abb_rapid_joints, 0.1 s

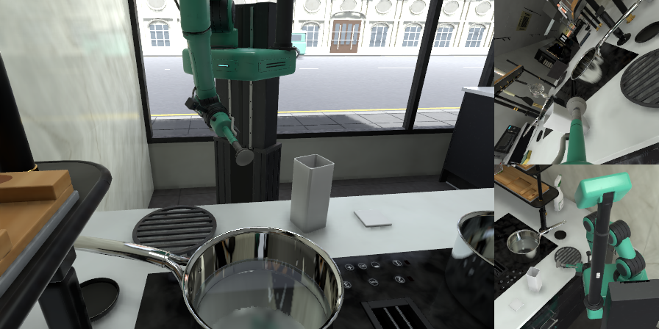R joints -32 44 53 105 -29 -93 -140, 331 332 145, 44 86 -27, 47 -47 -74, 40. Torso joints 926. Camera 818 715 400, -72 -56 -40, -61 79 1
MoveAbsJ [-32.5,43.8,52.7,104.9,-29.3,-93.1,-140.4], vmax, fine, tool0;
g_MoveTo 40.0;
Set_torso [926.1];

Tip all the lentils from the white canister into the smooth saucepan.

MoveAbsJ [-39.2,56.9,57.1,89.1,-32.3,-104.1,-154.9], vmax, fine, tool0;
